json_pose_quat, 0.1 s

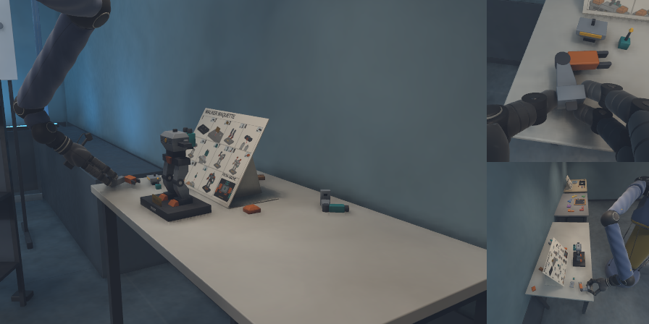R 909 -77 43, 53 -50 -68, -69 -73 0, 20, tips 0 -22 175, 15 24 178, -15 18 177. Base. Camera -554 -810 437, 96 16 -21, 17 -99 0
{"arm": {"position": [0.909, -0.077, 0.043], "rotation": [0.147, 0.851, -0.340, 0.372], "gripper": 0.020, "thumb": [0.000, -0.022, 0.175], "index": [0.015, 0.024, 0.178], "middle": [-0.015, 0.018, 0.177]}, "base": [0.000, 0.000, 0.000]}

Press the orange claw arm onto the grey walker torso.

{"arm": {"position": [0.909, -0.077, 0.053], "rotation": [0.148, 0.851, -0.340, 0.372], "gripper": 0.005, "thumb": [0.000, -0.005, 0.169], "index": [0.015, 0.008, 0.172], "middle": [-0.015, 0.006, 0.172]}}
